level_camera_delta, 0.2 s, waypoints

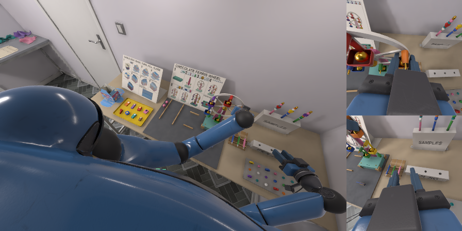R 550 605 163, 9 53 84, 99 0 -11, 33. L 402 560 396, 46 63 63, 81 0 -59, 28. Base. Camera 823, 0 84 55, 100 0 0

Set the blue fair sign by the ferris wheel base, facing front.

R500500500500500501500 L473483452 B500500500
